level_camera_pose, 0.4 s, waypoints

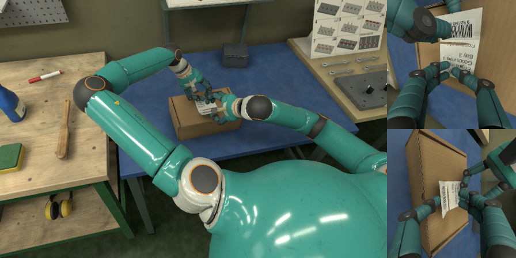R 84 637 614, -48 64 60, -18 -75 64, 33, tips 0 -29 146, 12 21 146, -12 21 147. L 57 659 690, 50 86 8, -83 50 -23, 2, tips 0 8 143, 12 -11 147, -12 -11 147. Base. Camera 1608, 2 78 63, 100 -3 0
R521659403452564560482425564033t500500500i500500500m500500500 L514665423550586508417550477002t500500500i500500500m500500500 B500500500

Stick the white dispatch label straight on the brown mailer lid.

R523656401452564560482426565025t500507498m500499500 L514669423549587508416549476037t500534508i500500499m500500499
